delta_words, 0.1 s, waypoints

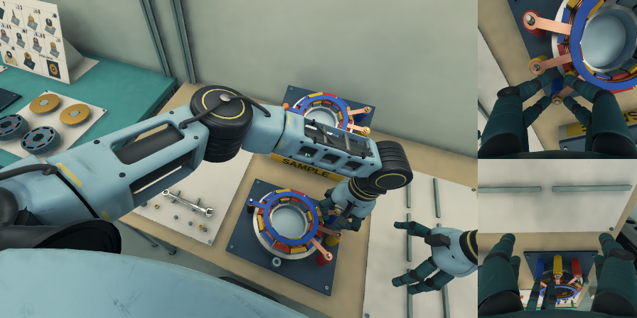R 378 543 97, -24 97 10, -38 0 -92, 112, tips 19 -66 132, 19 66 131, -19 66 131, -19 -66 131. L 247 557 195, -6 100 -6, -77 -1 64, 17, tips 18 17 131, 19 -17 131, -19 -18 131, -19 17 131. Base. Camera 1530, 0 83 55, 100 0 0

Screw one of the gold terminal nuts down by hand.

R right 0 tipaway 0t500500500i500500500m500500500r500499500 L right 0 tipaway 0 close 12t500492500i500505500m500503500r500495500 B500500500
